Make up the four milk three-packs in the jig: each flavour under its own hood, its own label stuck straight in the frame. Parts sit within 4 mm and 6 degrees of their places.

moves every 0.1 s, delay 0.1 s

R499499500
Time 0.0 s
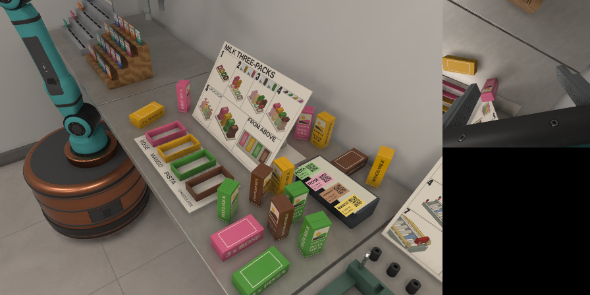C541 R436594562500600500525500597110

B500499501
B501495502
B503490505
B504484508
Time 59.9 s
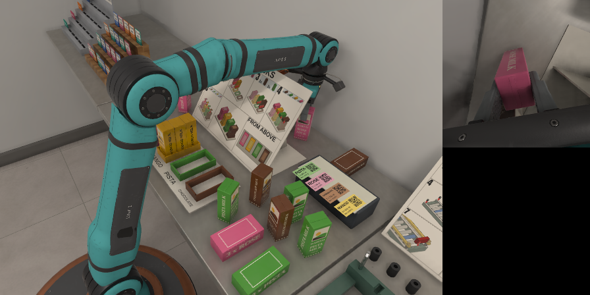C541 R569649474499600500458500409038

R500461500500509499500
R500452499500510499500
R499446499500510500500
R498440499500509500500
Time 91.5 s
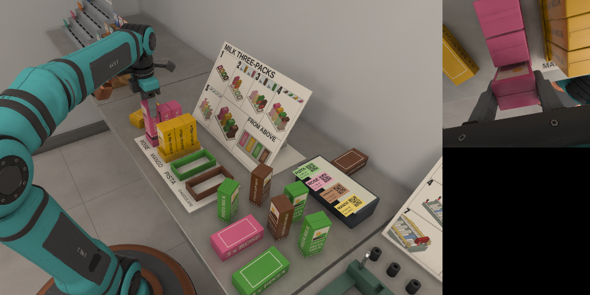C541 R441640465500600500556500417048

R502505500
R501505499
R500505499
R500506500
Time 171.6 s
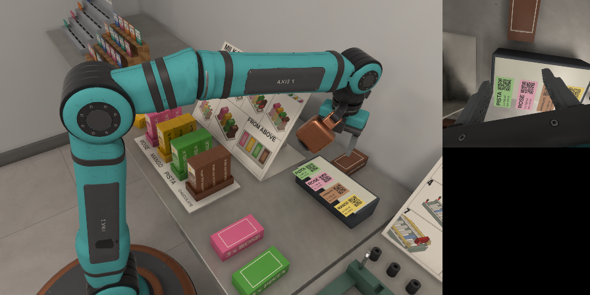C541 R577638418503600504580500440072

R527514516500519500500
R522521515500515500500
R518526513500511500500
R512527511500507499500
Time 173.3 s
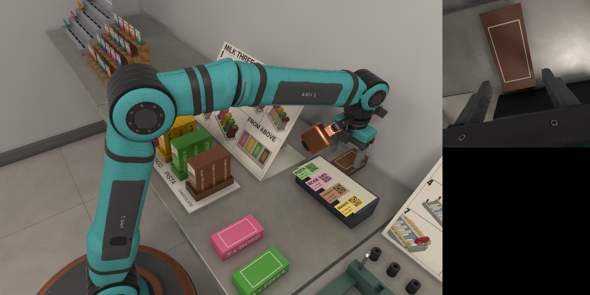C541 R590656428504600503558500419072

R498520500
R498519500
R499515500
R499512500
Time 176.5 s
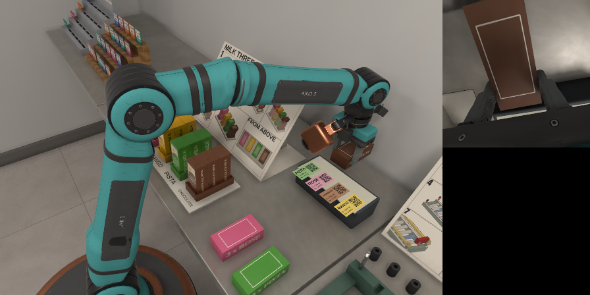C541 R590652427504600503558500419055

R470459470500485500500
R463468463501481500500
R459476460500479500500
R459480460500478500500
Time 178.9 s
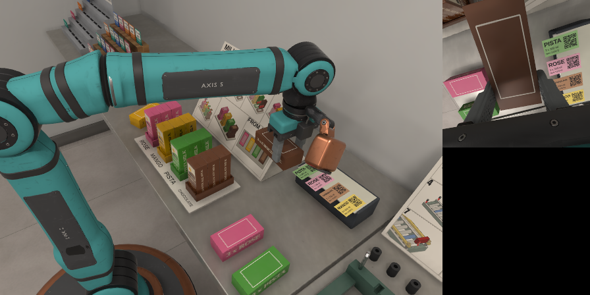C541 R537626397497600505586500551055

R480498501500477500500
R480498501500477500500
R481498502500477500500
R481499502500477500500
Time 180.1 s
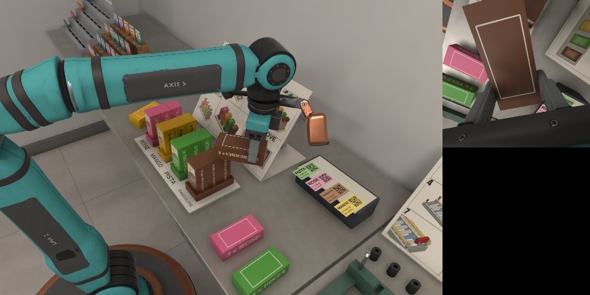C541 R518625400494600501522500597055

R479498508500477500500
R479499509500477500500
R479500512500477500500
R479500514501478500500
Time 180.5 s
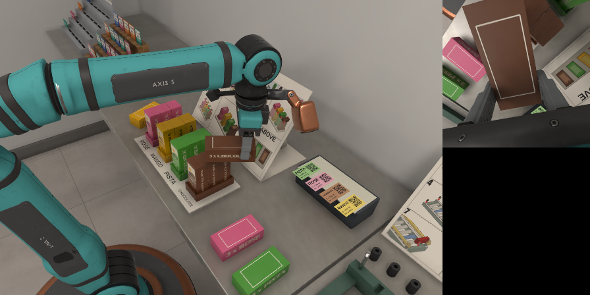C541 R511625402494600499495500600055

R479499518501478500500
R479499520501479500500
R480500521500480500500
R482501520500482500500
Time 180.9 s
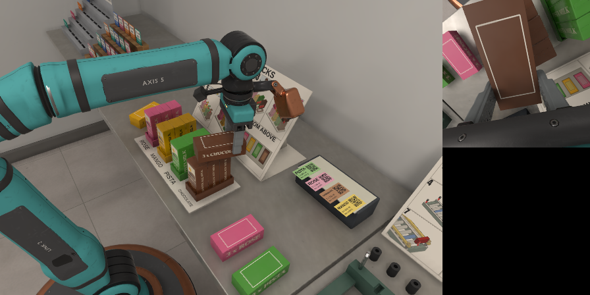C541 R504625408495600498469500595055

R484502518501484500500
R485504516501486500500
R488509512501489500500
R491515509500492500500
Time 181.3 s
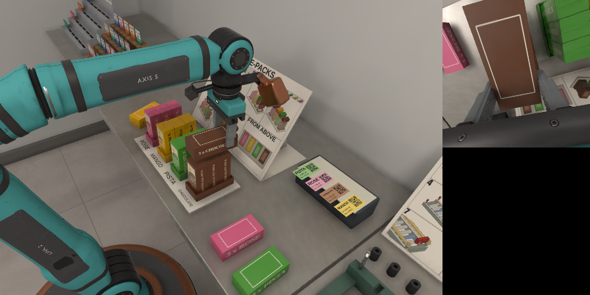C541 R499626414496600497451500587055

R495517505
R497516503500498500500
hold
hold
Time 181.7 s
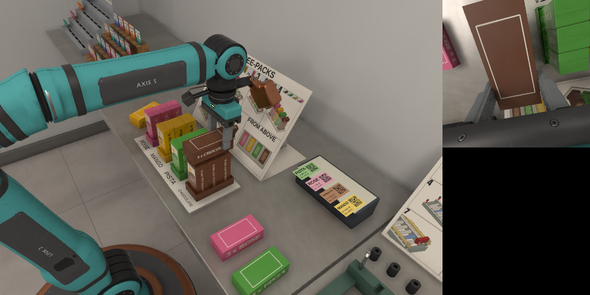C541 R497632417496600497444501583055

R499500499
hold
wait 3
R500502500
R501504500
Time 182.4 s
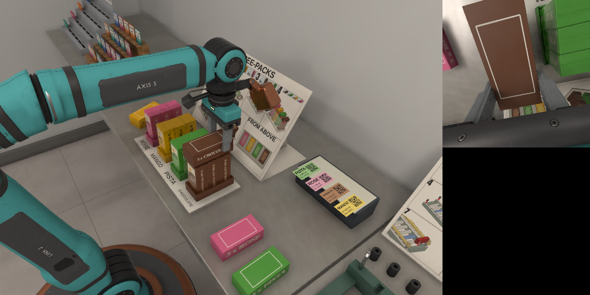C541 R497633417496600497444500583055

R501506500
R501506500
R500506499
R499506499
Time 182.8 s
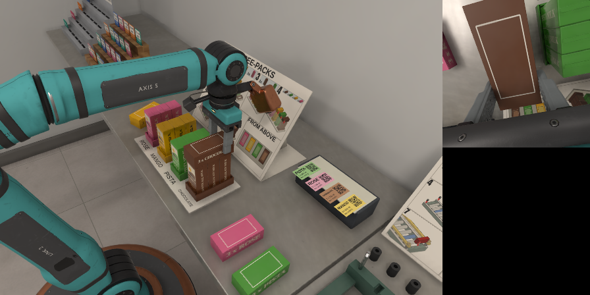C541 R497635417496600497444500583055

R499506499
R499506499
R499507500
R499507500
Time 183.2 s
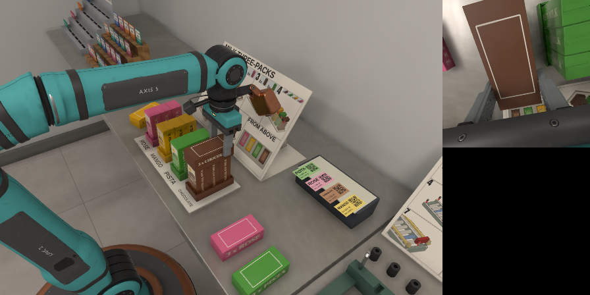C541 R497637417496600497444500583055

R499507500
R499507499
R499507499
R499507499
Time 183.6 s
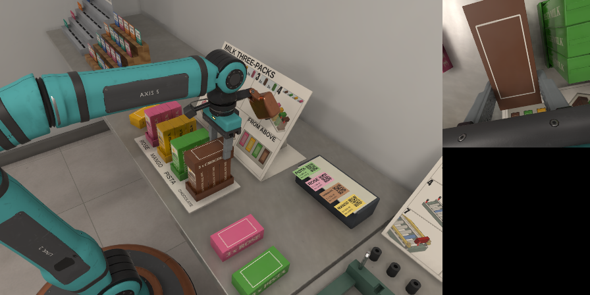C541 R497640417496600497444500583055

R499506500
R499506500
R499506500
R499507499
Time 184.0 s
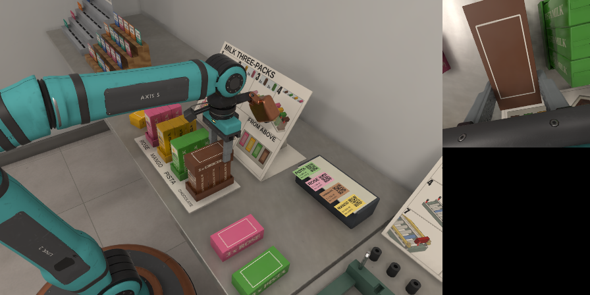C541 R497643417496600497444500583055

R499507499
R499506499
hold
R499499499
hold
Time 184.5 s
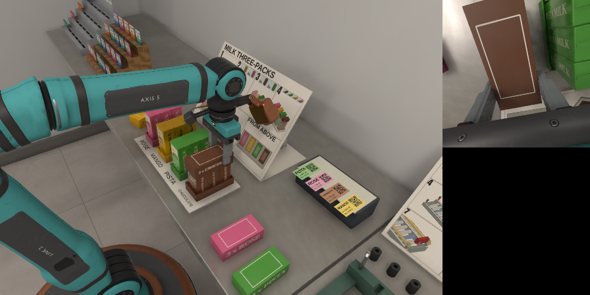C541 R497644417496600497444500583055

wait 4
R499499500500500500517
hold
hold
hold
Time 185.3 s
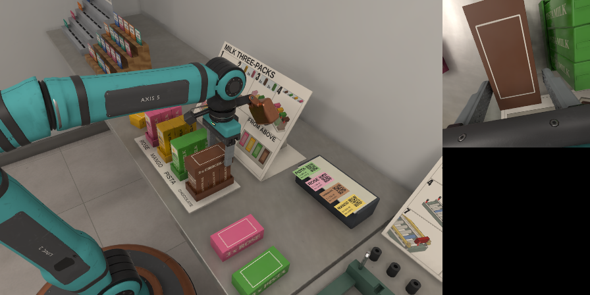C541 R497644417496600497444500583072

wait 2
R499495499
R499487499
R500477499
R500469499
R502468491501499499500
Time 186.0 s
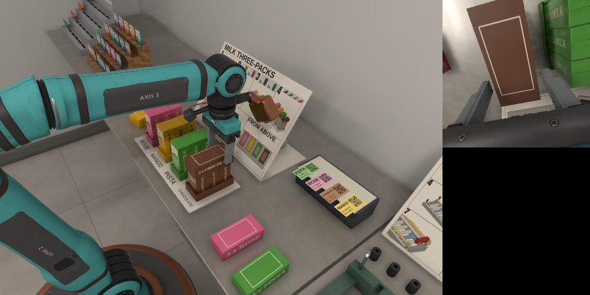C541 R497641417496600497444500583072

R506472478
R510482462
R513492450501499499500
R514500443
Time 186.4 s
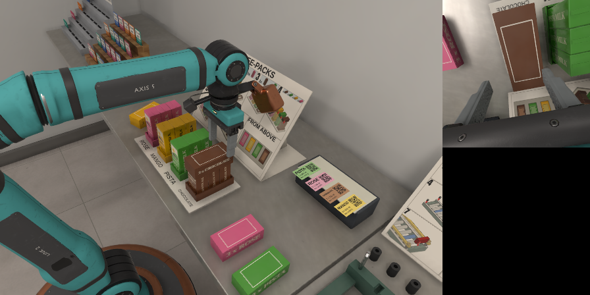C541 R499632411497600498444500583072

R514503439500499498500
R515504439500499498500
R516505439500499498500
R516506440
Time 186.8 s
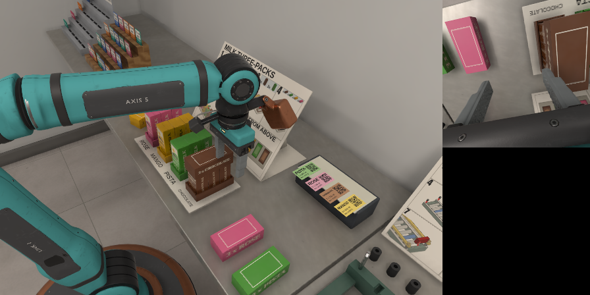C541 R504632392498600499443499582072

R515507440500499499500
R514510441500499499500
R514514442
R515520443500499499500
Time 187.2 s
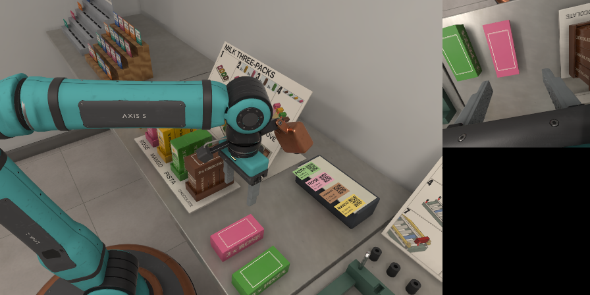C541 R509635372499600501442499581072

R515525446
R514529449
R512532454
R510534460
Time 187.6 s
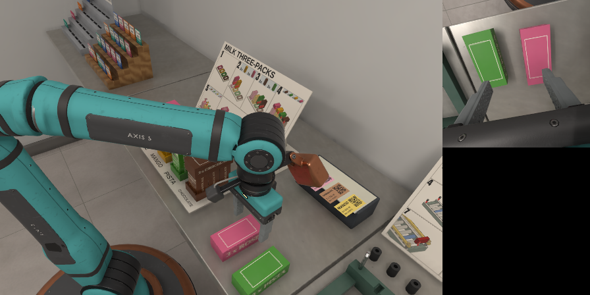C541 R515642354500600502441498581072

R508535469
R505536479
R502535488
R500532494499500499500
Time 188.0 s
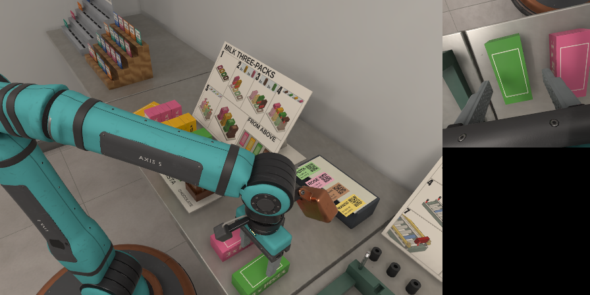C541 R518654343500600501441499581072

R500527498
R499522500
R499517500
R498511500
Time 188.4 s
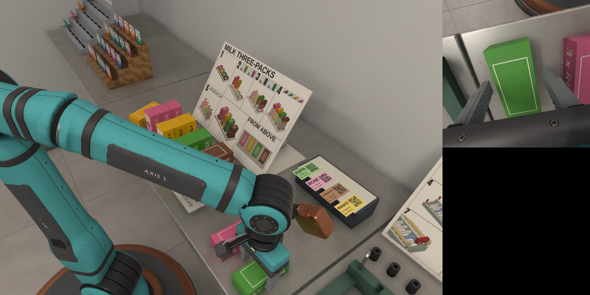C541 R518664341500600501441499581072

hold
R499501500
hold
hold
hold
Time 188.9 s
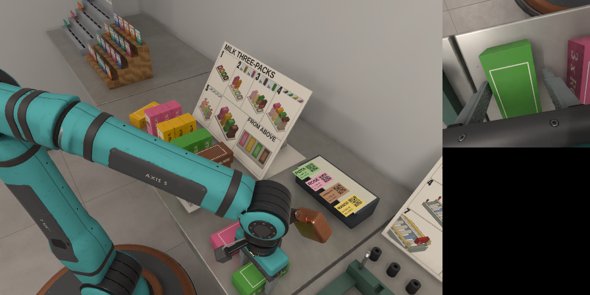C541 R518667341500600501441500581072

R499499500500500500497
hold
R499499500500500500497
hold
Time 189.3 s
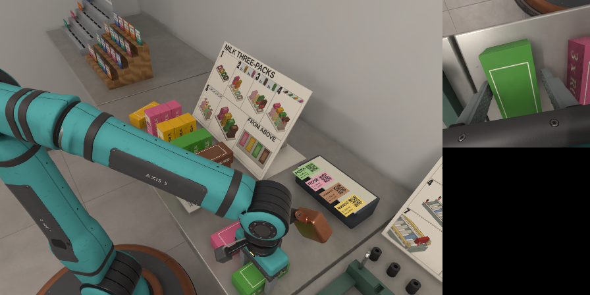C541 R518667341500600501441500581066

R499499500500500500497
hold
R499499500500500500497
hold
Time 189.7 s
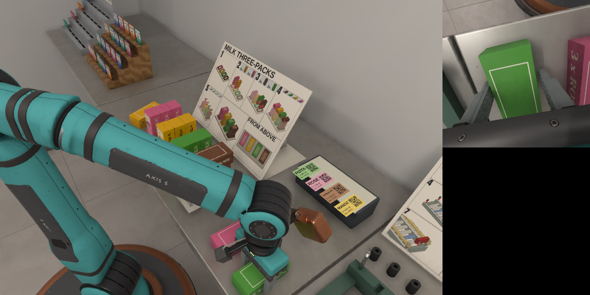C541 R518667342500600501441500581060

R499499499500500500497
hold
R499499500500500500497
hold
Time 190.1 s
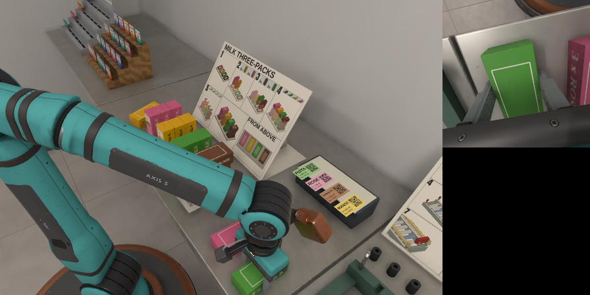C541 R518667341500600501441499581056

R499499500500500500497
hold
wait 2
R499491500
R499482501
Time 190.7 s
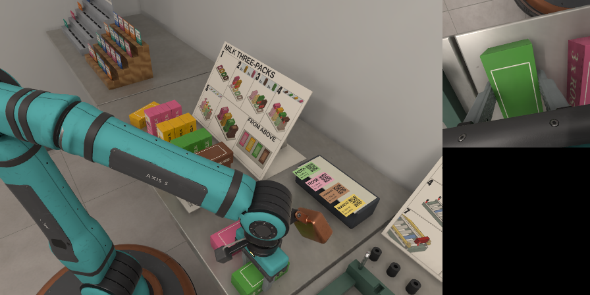C541 R518667341500600501441499581055

R499470501
R498463501
R497456504
R495453510
